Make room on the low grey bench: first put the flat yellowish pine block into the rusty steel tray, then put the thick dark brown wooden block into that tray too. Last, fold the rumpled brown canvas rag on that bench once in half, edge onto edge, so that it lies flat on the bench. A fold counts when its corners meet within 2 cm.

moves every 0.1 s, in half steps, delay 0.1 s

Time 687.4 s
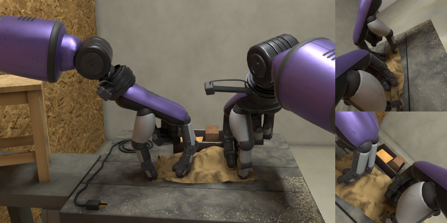C516 R545602471500600499495501600039t526550717i541615719m511615719r483571610l463569599e600546328 L497602467502600501404502471043t526452717i541383719m511382719r483430616l462432605e346500439

Rr500500502 L495502496
Rl501500501 L495502496
Rl501500501 L495502496t500505500
Rt500498500r500500501 L495504496
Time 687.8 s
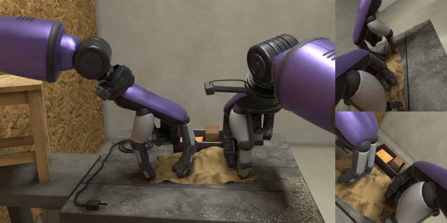C516 R545602471500600499495501600039t526550717i541615719m511615719r483571612l463569601e600546328 L496602467501600501404502471049t526456718i541380719m511381719r483430616l462432605e346500439

L495504496t500503500
L495502496t500500501m500501499
L493502495t500494500i500502500m500504499r500500497l501500497
Rl500500501 Lt501489498i500505499m500506498r500500495l501499495
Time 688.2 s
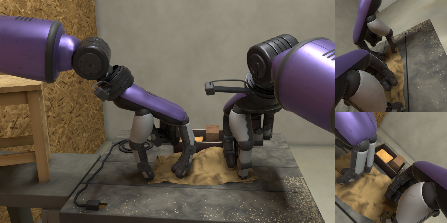C516 R545602472500600499495501600040t526549717i541615719m511615719r483571613l463569602e600546328 L495602467502600501404502471049t526456717i541380719m511382719r483430616l462432604e345500439

Lt501489498i499506499m500506499r500500495l502499495
Lt500495499i500503500m500503500r500500495l501499496
Rl501500500 Lt500501500r500499495l501499496
Lt499503501r500499495l501499496
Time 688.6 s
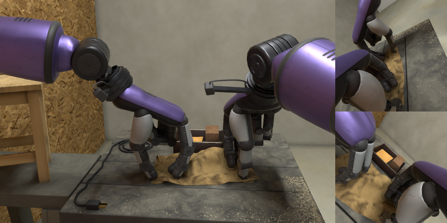C516 R545602471500600499495501600040t526549717i541615719m511615719r483571613l462569603e600546328 L495603466501600501404502471034t527446716i541385719m511388718r483430610l463431599e345500439

R499496497 L498494499t500498500i500502500m500502500r500499495l500499496
R500482500 L498480499t501489498i499506499m500506499r499499496
R498468504t500503500i500498500m500498500 L497466501501494498500t501482496i499510498m500509497r499498497l500499497
R497458512500498500500t501511498i500495499m500494498r500500497l500500497 L498458506502486494500t501487497i499507498m500507498r499498497l500499497
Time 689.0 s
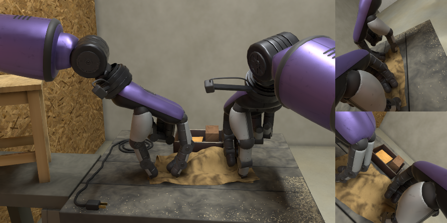C516 R545601471500600499495501600041t526548717i541615719m511616719r483571613l463569603e601546328 L495601467502600501404502471029t527444716i541387719m511390718r483429604l463429594e344500439

R497458518500496500500t502519495i499491498m500491497r500500495l501501496 L497460512503478493500t499513503i501496501m500493502r500501510l500501507
R495460526500496500500t500499500i500501500m500501500r500500503l500500502 L497464516503472493500i501493502l501503510e489520485
R494462528500496500500t500500501i500501501m500500501r500500502l500500501 L494464519503470493500l500502506e492526483
R495470522500496500500t499489503i501505502m500504502r499500504l500500503 L496474514505478493500t499504501r500500504l500500503e499522487
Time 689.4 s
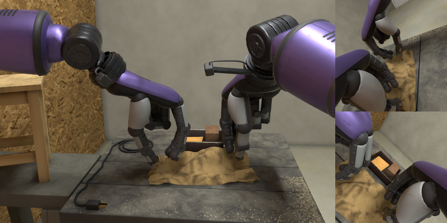C516 R544592476500600500492500600026t527558715i541610718m511611718r483571613l463569602e601544334 L494591471508600504412508453034t527448717i541388719m511387719r483429612l462431600e339503436

R497486507r500500502l501499502 L498490504r500500503l501500503
Rm500502501l501499502 Ll501500503
Rr500500501 L502498496501500503500l501501502
hold
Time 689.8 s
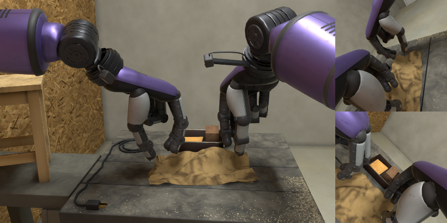C516 R544589478500600499491501600036t526551717i542613720m511613719r483571615l463568604e601543338 L494589472510599506416511447037t526450717i541387719m511387719r483429615l463431603e337506434

hold
L498502490504486495500
L498506484506472492500
L497510477508466491500
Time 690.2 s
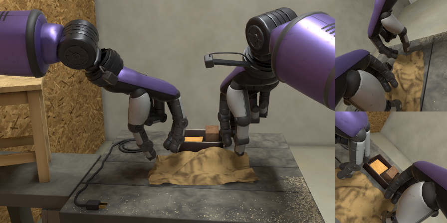C516 R544589478500600500491500600036t526551717i542613720m511613719r483571615l463568604e601543338 L494589471511599508420513441037t526450717i541387719m511387719r483429616l463432604e337508433

L500510480510466491500
L501512478511468494500
L501512478511468496500e531560452
L501512478512468497500e536554457
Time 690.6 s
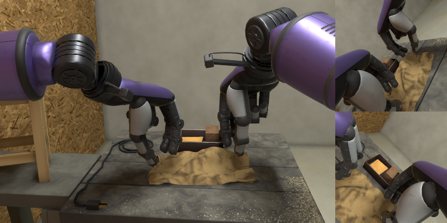C516 R544589478500600500491501600036t526551717i542613720m511613719r483571615l463568604e601543338 L494591468516597517439523424037t526450717i541387719m511387719r483429616l463432604e338524420

L502514481512470497500
L502520486509478499500
L502526490506484501500
L501530494
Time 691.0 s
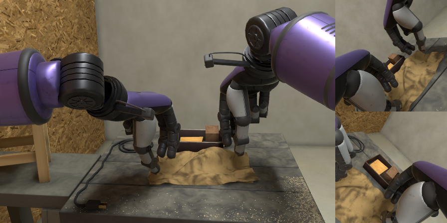C516 R544589478500600500491500600036t526551717i542613720m511613719r483571615l463568604e601543338 L494594466515595526456530415037t526450717i541387719m511387719r483429616l463432604e344536410

L498534495
L495526502502500501500
L491516505
L490506509e494492508
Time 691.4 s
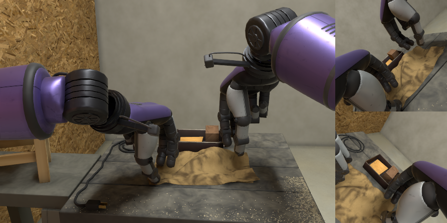C516 R544589478500600500491500600036t526551717i542613720m511613719r483571615l463568604e601543338 L493600466514595528458531414036t526449717i541387719m511387719r483429616l463432604e346539406

L486504513e493488512
L483504514
L484504513t499502501
L488504508
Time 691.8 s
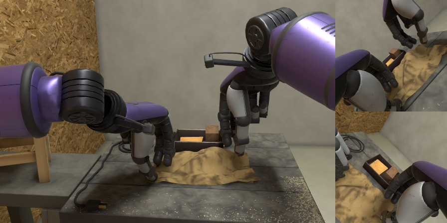C516 R544589478500600500491500600036t526551717i542613720m511613719r483571615l463568604e601543338 L491600469514595527458531414034t527447717i541387719m511387719r483429616l463432604e343537407

Lt498503501
Lt497504501
hold
Lt497505501
L494502504
L492498509t496506501
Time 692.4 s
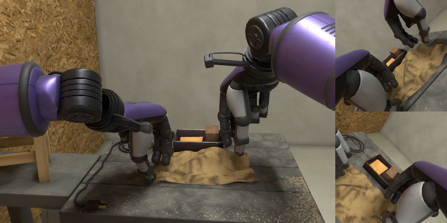C516 R544589478500600500491500600036t526551717i542613720m511613719r483571615l463568604e601543338 L490600470514595527458531414034t528447717i541387719m511387719r483429616l463432604e342537408

L493480510
Rt500503500i500495500m500496500 L501464509497500501500t498497500i500503500m500503500
R500502500500502500500t500504500m500495500 L515460522489500506500t501492499i500504500m500504500e534470543
R501508503500504500500i500495500m500495500 L530472537480500511500m500504500e559458560
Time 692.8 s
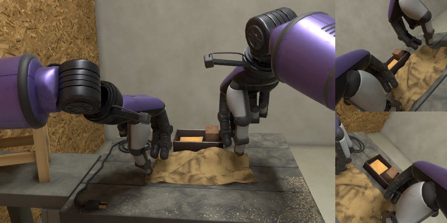C516 R544589478500600500491500600032t527553717i542610720m511611719r483571615l463568604e601543338 L489596472513596526458529414035t524449718i541389719m511388719r483429616l463432604e341536409

R500516504500506500500t500503500 L540484550474500515500t501498499i500499500m500499500e579450564
R500518504500506500500t500504499i499497499m500498499r500500499l500500499 L539490551472500514500t501494498i500502499m500502499r500500498l500500499e584450558
R500520504t500501501i500499500m500499500r500500501l500501500 L533494545476500509500t501499500i500502500m500503500r500501500l501500500
R501526503503502499500t500502499i500498499m500498499r500500499 L524508534484500506500t501496500i500502500m500502500r500500499l501500499
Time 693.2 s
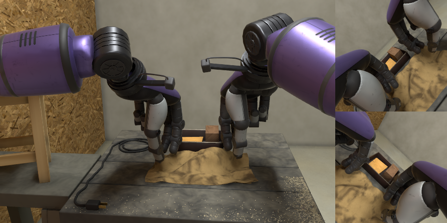C516 R544592479500600499495501600024t527556717i541607719m511607719r483570615l463568604e599544338 L496594480504600509456510411027t526443717i541390719m511390719r483429615l463432604e356526421

R500532500502502501500t500507498i500496499m500496499r500501495l501501496 L514522519492500503500t501488497i499505499m500506498r500499496l501499496
R498532499t499500500i500501500m500501500r500500501l501500500 L506530507t500501501i500501501m500500501r500500501l500500501
R503530499r500500502 L499530502t500499500i500501500m500502500r500500501l500500501
R505526498t500496502 L492530499t499508503i501498501m500498502r500500503l500501503
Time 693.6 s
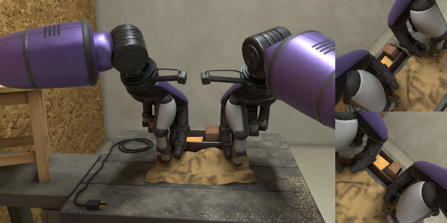C516 R544600480499600499496501600020t526560717i541605719m511605718r483570614l463569603e597546337 L499600485499600498456498410017t527438716i541394719m511394719r483430614l463432603e365523424

R512514497 L485518500t500504501
R518500494 L480502500t500504501
R515478491 L481478498m500499500e488490508
R507452490 L490454493t500502500e496482515
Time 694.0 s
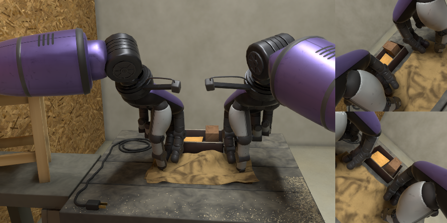C516 R547602480500600500496500600023t527557718i541607719m511607719r483571615l463569604e598546335 L496602485500600500456500410023t526442718i542393719m511393720r483430616l463432604e362525422

R500434489 L495436491t500501500e503478519
R500440489 L498440490
R499464493 L500464496
hold
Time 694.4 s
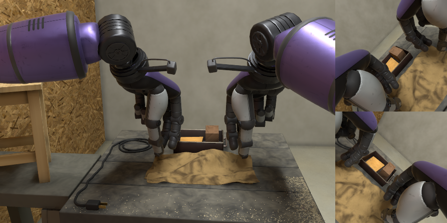C516 R548590478500600501496499600024t527557718i541607719m511607719r483571615l463569604e601544334 L495590484502600502456502410025t526444718i542393719m511393719r483430616l463432604e359522425

hold
R500500500498500499500
hold
L498498495500502500500t500503500i500497500m500497500
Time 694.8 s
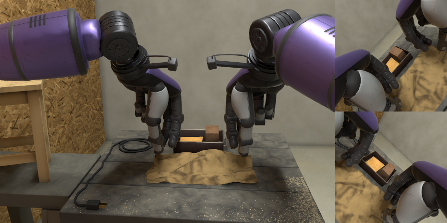C516 R548590478500600500496500600024t527557718i541607719m511607719r483571615l463569604e601544336 L495590484500600500456501410025t526444718i542393719m511393719r483430616l463432604e359521426

L490508493503514499500
L479520493503528497500t500502500
L474526495504532495500
L478526495504530495500
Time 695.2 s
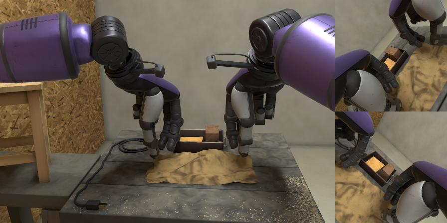C516 R547590478500600500496500600024t527557718i541607719m511607719r483571615l463569604e601544336 L493592483500600502447502415030t526446718i542390719m511390719r483430616l463432604e354521426

L485530494502520494500
L488534497500510496500e482502497
L493534497
L497526501t500503500i500497500m500497500
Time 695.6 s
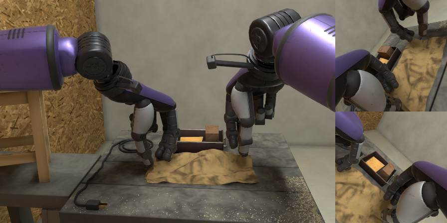C516 R547590478500600500496500600024t527557718i541607719m511607719r483571615l463569604e601544336 L490600483503600504433505426030t526446718i542390720m511390719r483430616l463432604e346521425

L500516500501494498500
L500506504503490499500t500504500i500497500m500497500
L498506504500488500500t500504500i500497500m500497500
L498506504500488500500t501505500i500496500m500496500
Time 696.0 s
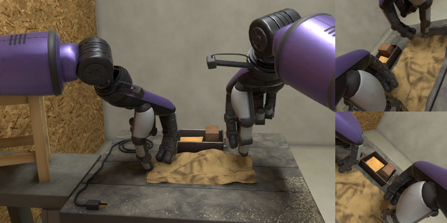C516 R547590478500600500496500600024t527557718i541607719m511607719r483571615l463569604e601544336 L490602484503600504436505423036t526449718i542387719m511387719r483430616l463432604e347522424

L500506504502490501500t501506500m500496500
L501506503502490501500t500507500i500496500m500496500
L500506504502490501500t501507501i500497500m500497500
L498504504502490501500t501508501i500495500m500496500
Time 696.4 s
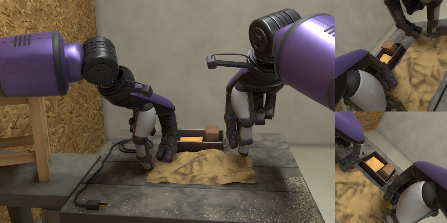C516 R548590478500600500496500600024t527557718i541607719m511607719r483571615l463569604e601544336 L490602485503600503443504418047t526455717i542382719m511382719r483430616l463432604e349524423

L498504504502488501500t501507501
L499506502502490501500t501507501
L500506500502494501500m500499500
hold
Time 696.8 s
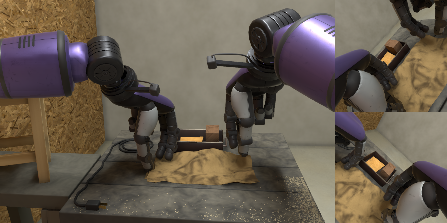C516 R547590478500600500496500600024t527557718i541607719m511607719r483571615l463569604e601544336 L490602487502600503450503414055t526459717i542378719m511379719r483430616l463432604e352525422

hold
Lt502503501
hold
L499508497497500501500
L501508498495500502500t502505500i500497500m500497500
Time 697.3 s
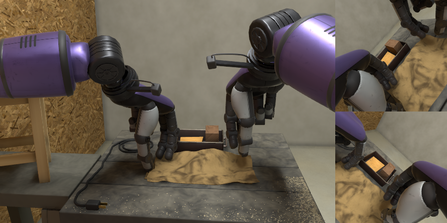C516 R547590478500600500496500600024t527557718i541607719m511607719r483571615l463569604e601544336 L490602487501600503450503414056t526460718i542378719m511378719r483430616l463432604e353525422

L500508500497498501500
L499506502500496500500t502507500i500496500m500494500
L499506502500494500500t501506500i500495500m500493501
L500506504500494500500t500507500i500494500m500491501
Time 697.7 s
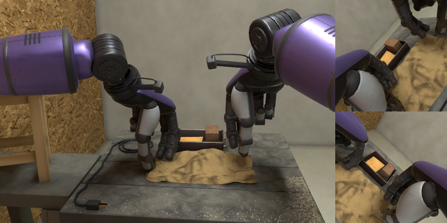C516 R547590478500600500496500600024t527557718i541607719m511607719r483571615l463569604e601544336 L491603487500600500451500413061t527463718i542376719m511377718r483430616l463432604e355525423

L500506504500494500500t500507500i500493500m500491501
Li500494501m500490502
L499506502502498501500i500495500
Lt500501500i500498500m500495502
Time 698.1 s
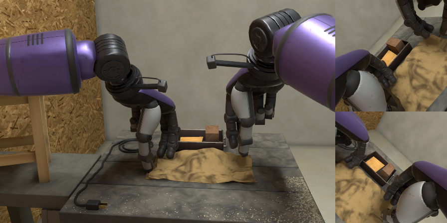C516 R547590478500600500496500600024t527557718i541607719m511607719r483571615l463569604e601544336 L491603488501600500454500411072t527468717i542370719m511372718r483430616l463432604e356525422

Lt500494500i500502500m500501501r500500498l501499498
Lt500487499i499507500m500504500r500500495l501499496
Lt501481498i499509499m500507499r500500495l501499495
L497506497t501484498i499508499m500507499r500500495l501499496
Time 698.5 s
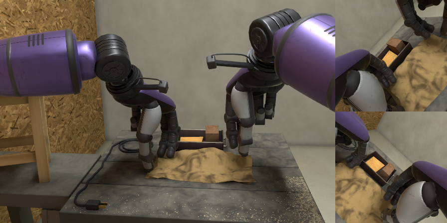C516 R547590478500600500496500600024t527557718i541607719m511607719r483571615l463569604e601544336 L491603489500600501454501411068t527465717i541371719m511371719r483430613l463431602e356525422

Lt500492499i500505499m500506499r500500495l501499496
Lt500499500m500503500r500499495l501499496
Lt499502501i501502500m500501501r500499495l500499496
Lt499504502i500500501r499499495l500499496
